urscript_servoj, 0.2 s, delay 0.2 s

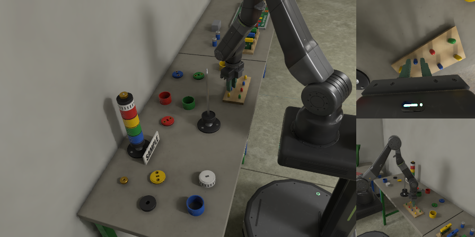R joints 26 46 102 0 30 2, 421 -247 37, 3 -1 -100, -46 -89 0, 25. Torso joints 520. Base. Camera 200 856 911, 31 -66 -69, -94 -34 -10
servoj([0.4481, 0.8095, 1.7771, -0.0039, 0.5232, 0.0281])
rq_move(197)
set_torso([0.520])
set_base([0.000, 0.000, 0.0000])

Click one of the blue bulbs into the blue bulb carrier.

servoj([0.4464, 0.7900, 1.8772, -0.0228, 0.3016, 0.0479])
rq_move(213)
set_base([0.000, 0.000, -0.0001])
